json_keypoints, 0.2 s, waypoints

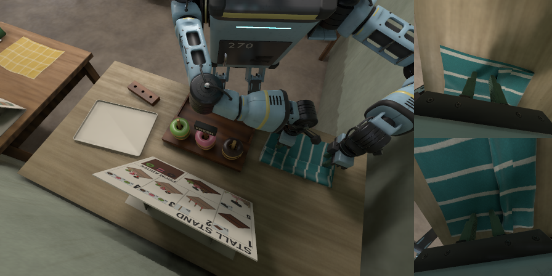R 415 131 815, 0 0 -100, 93 -37 0, 28. L 485 307 816, 0 0 -100, 93 -37 0, 28. Base. Camera 730 -159 1509, -42 -1 -91, -4 100 0
{"right": {"points": [414.5, 130.5, 935.4, 392.9, 139.6, 815.3, 437.0, 121.8, 815.4]}, "left": {"points": [484.8, 307.4, 935.6, 507.2, 298.2, 815.6, 463.0, 316.0, 815.5]}, "base": [0.0, 0.0, 0.000]}

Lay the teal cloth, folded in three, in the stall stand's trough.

{"right": {"points": [417.6, 129.3, 935.2, 393.5, 139.4, 815.1, 442.3, 119.7, 815.2]}, "left": {"points": [487.2, 306.2, 935.1, 513.1, 295.5, 815.2, 462.2, 316.0, 815.0]}, "base": [-0.1, 0.0, 0.000]}
